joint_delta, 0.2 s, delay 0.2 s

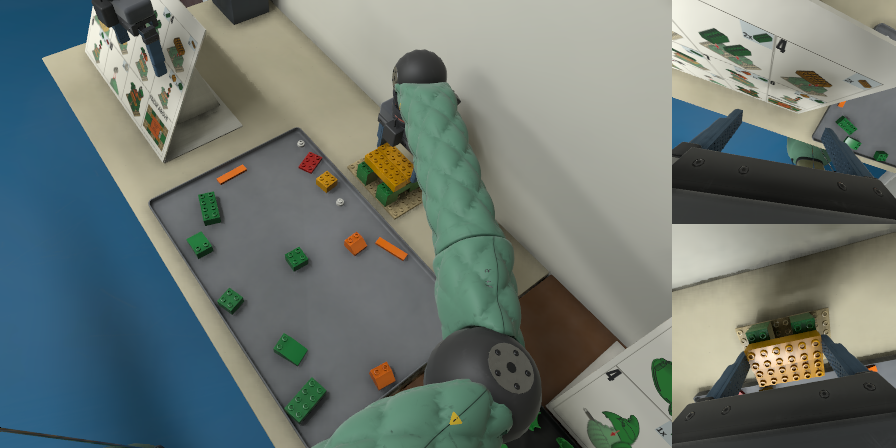R joints 76 12 -82 64 -105 88 -120, 943 47 847, 0 0 -100, -15 -99 0, 94. L joints 67 73 -63 114 85 -97 40, 670 465 997, 0 0 -100, 0 -100 0, 110. Torso joints 665. Camera 383 -284 1594, 41 35 -84, 71 -70 5

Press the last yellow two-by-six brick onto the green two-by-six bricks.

R492495496487496490493490 L500497499496500499498500 T499
